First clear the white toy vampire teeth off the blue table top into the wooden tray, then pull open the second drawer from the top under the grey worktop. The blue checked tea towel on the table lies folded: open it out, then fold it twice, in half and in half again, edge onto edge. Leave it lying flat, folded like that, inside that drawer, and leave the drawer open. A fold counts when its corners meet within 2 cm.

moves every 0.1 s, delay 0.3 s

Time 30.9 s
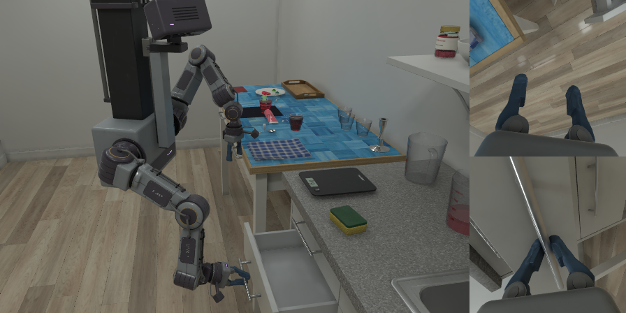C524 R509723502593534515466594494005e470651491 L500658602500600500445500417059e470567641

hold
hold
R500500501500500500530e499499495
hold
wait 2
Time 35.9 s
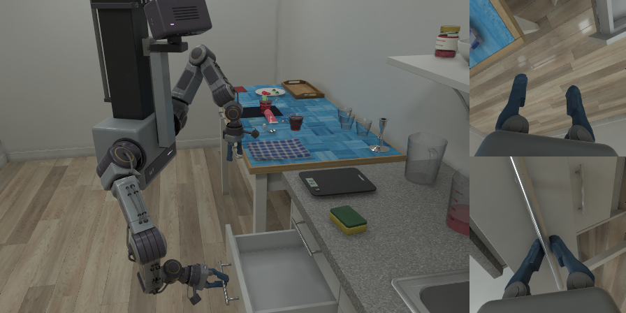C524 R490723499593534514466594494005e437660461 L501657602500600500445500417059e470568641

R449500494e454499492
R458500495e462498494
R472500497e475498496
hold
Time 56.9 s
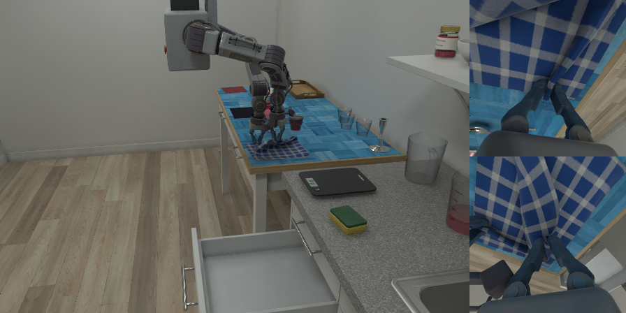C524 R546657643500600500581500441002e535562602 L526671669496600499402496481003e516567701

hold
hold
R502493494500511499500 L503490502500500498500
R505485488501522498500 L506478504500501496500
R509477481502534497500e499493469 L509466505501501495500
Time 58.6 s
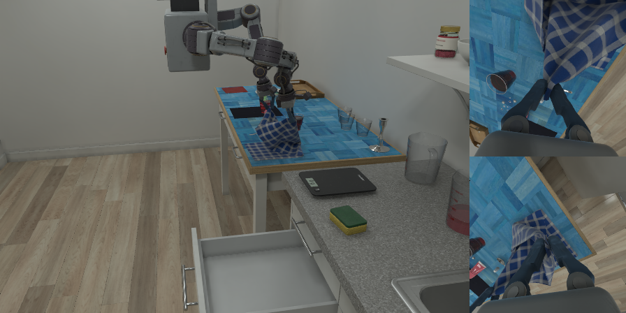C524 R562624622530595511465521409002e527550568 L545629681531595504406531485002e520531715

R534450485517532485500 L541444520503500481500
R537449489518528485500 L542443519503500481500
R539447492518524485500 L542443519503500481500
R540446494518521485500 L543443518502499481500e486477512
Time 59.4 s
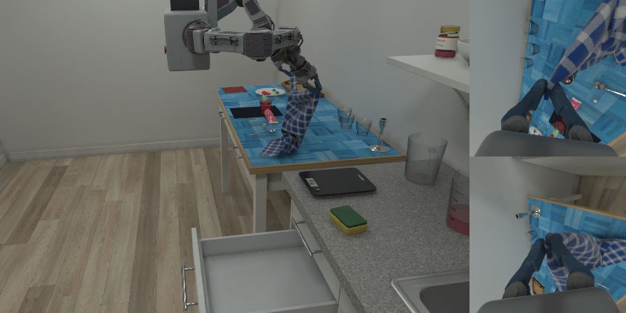C524 R585591615566574513434565463002e520542559 L571592694566574510427567488002e511511724

R550451502513510481500 L550449516503500479500e496496503
R553454504510507480500 L553453515503500478500e500501500
R556457505507504478500 L556456514503500478500e505506497
R559459507505502477500 L558459514503500477500
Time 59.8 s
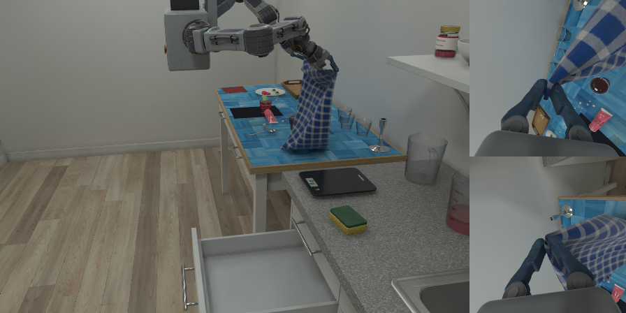C524 R600574615580558514444581486002e522540560 L587574700580558512443581491002e508508726

R559462507504501477500 L559462513503500477500
R554470507503500479500e517508523 L554469511503500479500
R547478506502500481500 L547478509503500482500
R542487506501500484500 L541487507502501485500
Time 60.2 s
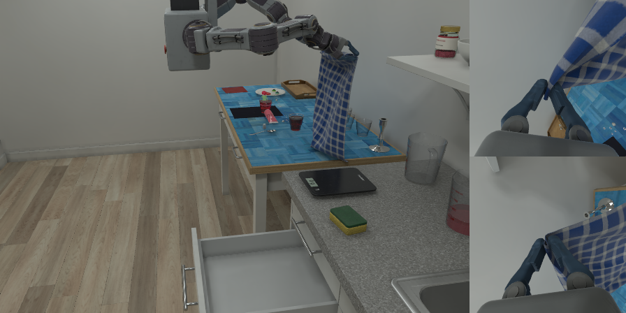C524 R619560617592537514463593495002e526539566 L605561705592537515464593494002e511510724

R539493506501500487500 L538493506502501487500
R536497506501500489500 L536497504502501489500
R531499505500500490500 L532499503501500491500
R521500504 L521500502501500494500
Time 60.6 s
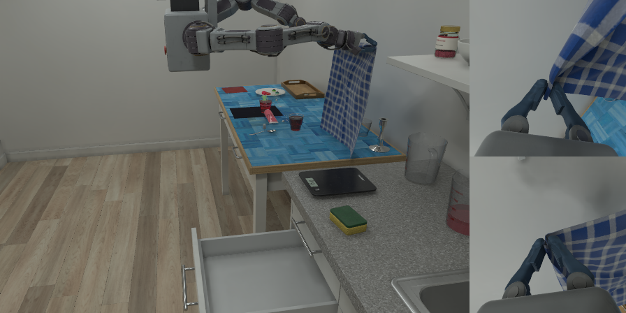C524 R634554619597519515481598498002e531542575 L620555708597519515481598497002e515519720

R511501502 L511500500
hold
hold
hold
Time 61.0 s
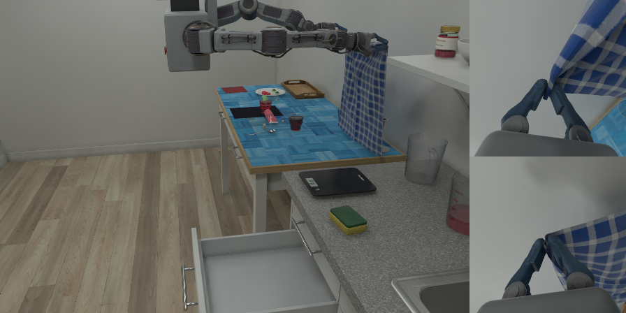C524 R643554621598511515489599498002e535544583 L629554709598511516489599498002e519527715

hold
hold
hold
L500501500
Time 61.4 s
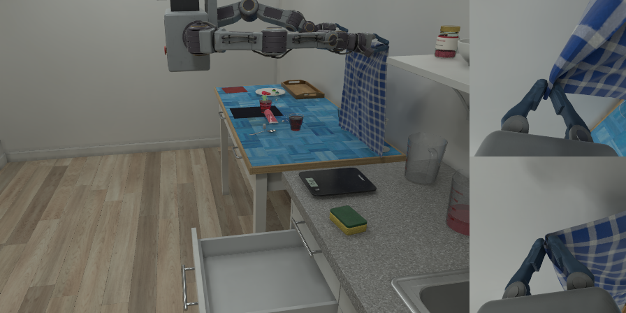C524 R643554621598511515489599498002e535544584 L629554709598511516489599498002e519528715

L500501499
hold
hold
L500500500
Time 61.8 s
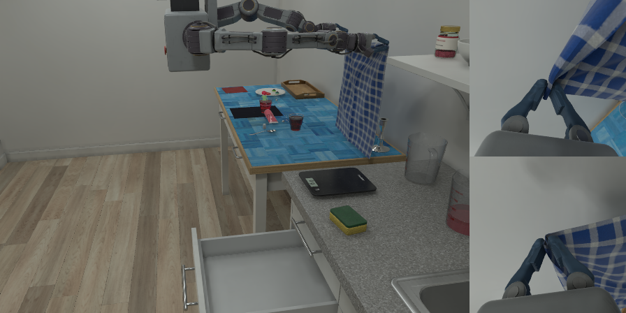C524 R643554621598511515489599498002e535544584 L629554709598511516489599498002e519528715

hold
hold
hold
hold
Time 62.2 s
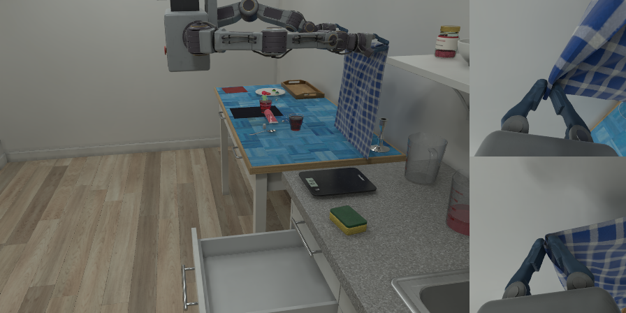C524 R643554621598511515489599498002e535544584 L629554709598511516489599498002e519528715

hold
hold
hold
R487506498500500502500 L488506498499500503500
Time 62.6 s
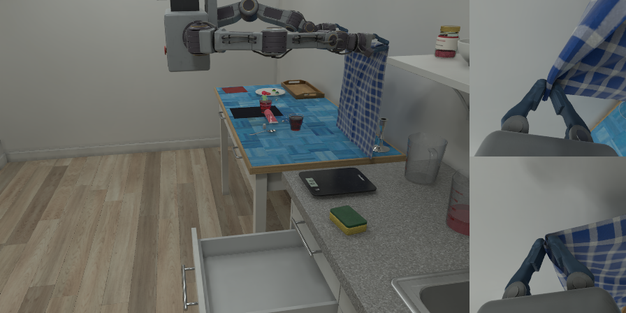C524 R643554621598511515489599498002e535544584 L629554709598511516489599498002e519528715

R474512497500500505500 L474512496499500506500
R460519494499499509500 L460519495499500509500e489468521
R452524494498499511500e480501459 L452524494499500511500e487470523
R449530493498499513500 L449529493498500512500
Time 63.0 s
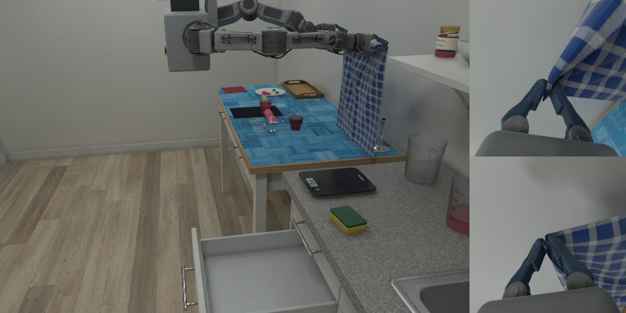C524 R640556620598513515487599498002e533544580 L626556708598513516487599498002e518525717

R448536493498500513500 L448535492498500513500
R448540493498500514500 L448540492498500514500
R450544493498500514500 L450543493498500514500
R451548493498500513500 L452548493498500513500
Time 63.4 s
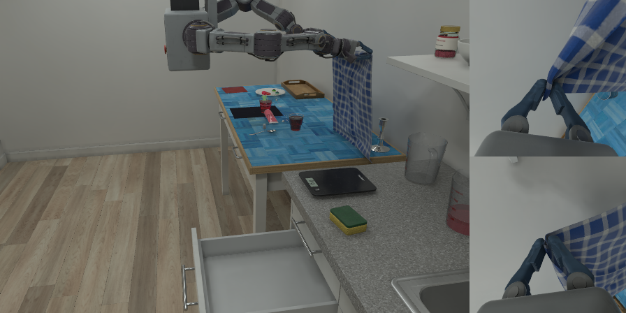C524 R624565618596526515475597496002e527545567 L610565706595526515475597496002e514516723

R453552493498500513500 L453552493499500513500e504510506
R454555494498500513500 L455555494499500513500
R455556494498500513500 L455556494499500513500
R456557494498500513500e486515488 L456556494498500512500
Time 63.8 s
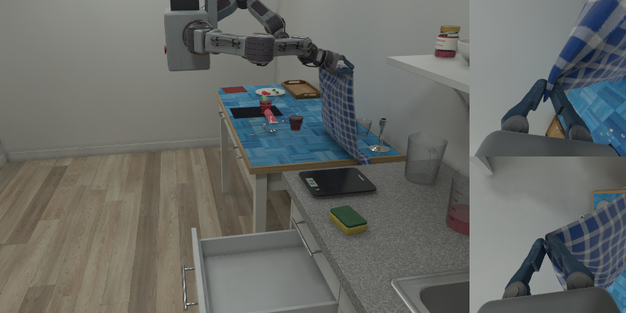C524 R607580615591539514461592494002e521547559 L594580703591539514461592493002e513516726

R456557494499500512500 L456556494498500512500
R456557494499500512500 L456557494498500512500
R455556494499500512500 L456556494499500512500e510529495
R455556493498500512500 L455555494499500512500e510532493
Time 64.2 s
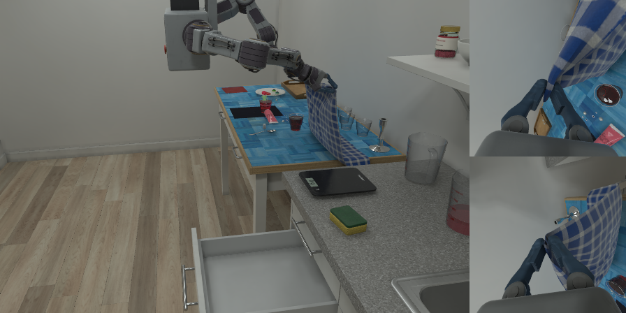C524 R593598613585552513449586492002e516551555 L579598701585552513449586492002e516522726

R454555494498499511500 L454554493499500511500e509535492
R453553493498499511500 L453553493499500511500e507536492
R451552493499500510500 L452552493499500510500
R450551493499500510500 L451550493498500510500
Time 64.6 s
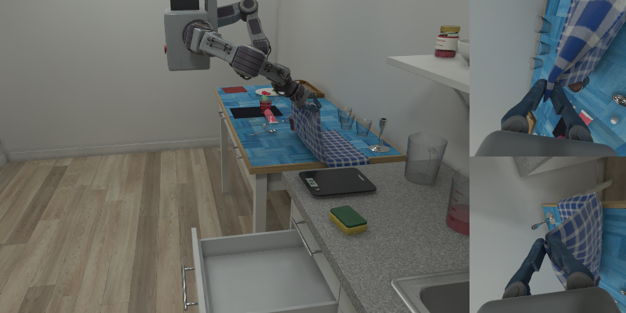C524 R579616611577562512438578490002e512556552 L565616699577562512438578491002e519532724

R450550493499500510500 L450550493498500510500
R450549493499500509500 L450549493499500510500
R450549493499500509500 L450550493499500509500
R449550492498500509500 L450549493499500509500e494546489
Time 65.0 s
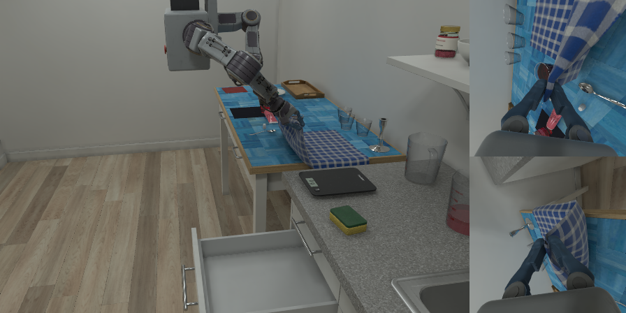C524 R563633608570571511430571489002e508560551 L549633696570571510430571489002e521545721

R450549492498500509500 L450549493499500509500e491546491
R452546493499500509500 L452545494499500509500
R455541494499500508500e493522507 L455541494499500508500
R460533495499500506500 L460533494499500507500
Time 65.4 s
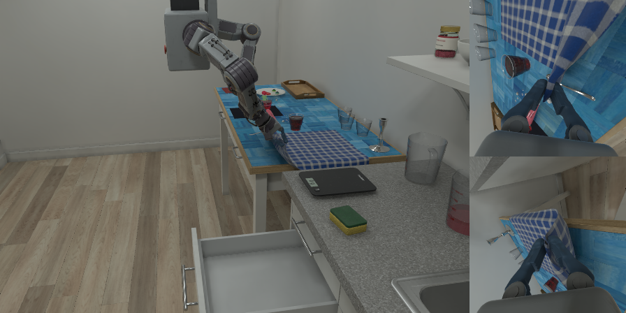C524 R546650606562578510423563488002e507567552 L532650694562578510423563488002e519560717

R464527495499500505500 L465526495499500505500
R469521495499500504500 L469521496499500504500
R472517496 L472517496499500503500
R481511497500500502500 L481511497
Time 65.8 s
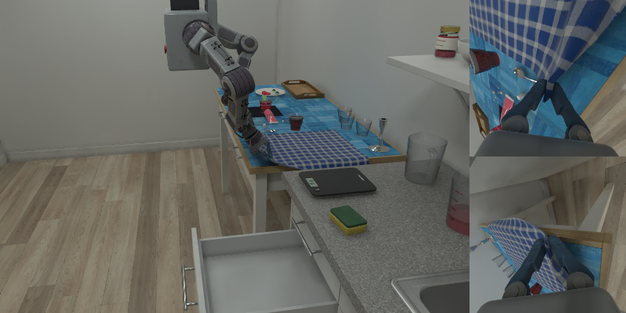C524 R533662603556582509419557487002e505573554 L519662692556582509419557488002e516571714

hold
hold
R499500500 L499500500
hold
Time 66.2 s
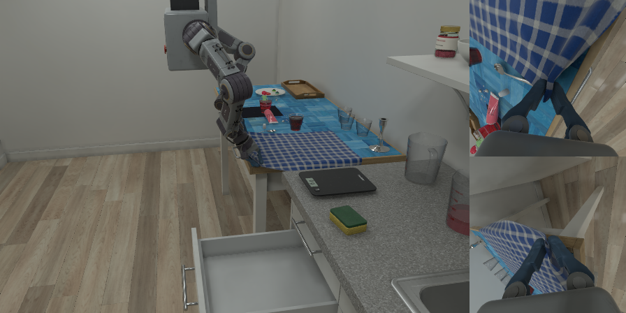C524 R526666602554584508417555487002e503576555 L512666690554584508417555487002e513576712

hold
hold
hold
hold
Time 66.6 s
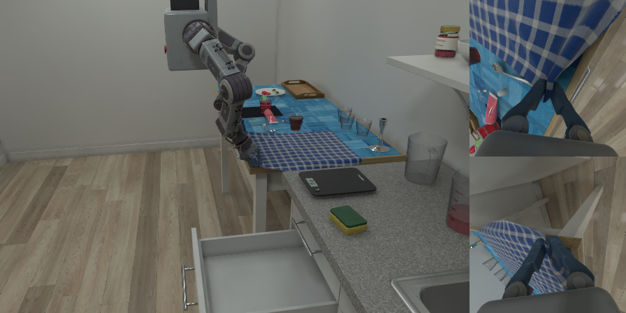C524 R525666602554584509417555487002e503576555 L511666690554584508417555487002e513576712

hold
hold
R500503501499500508500 L500500500500500501500
R500505501498500516500 L500501500
